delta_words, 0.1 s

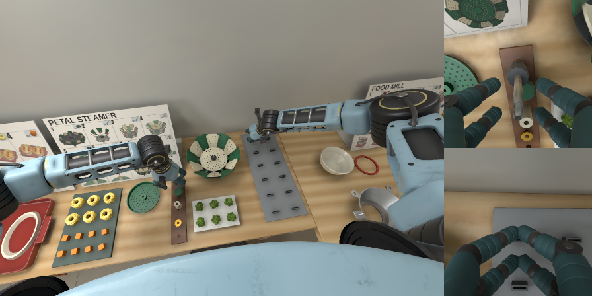R 147 638 475, -8 91 42, 98 0 19, 0, tips 18 -5 131, 19 6 132, -19 6 131, -19 -5 131. L -184 613 240, 0 100 0, 100 0 2, 36, tips 19 26 131, 19 -26 131, -19 -26 131, -19 26 131. Base. Head -9 57. Camera 705, 0 84 54, 100 0 0

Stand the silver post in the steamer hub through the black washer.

R right 0t500506497i500490495m500491496r500509496 L down 4 away 1 open 1t500500500i500500500m500500500r500499500 B500500500 E500500
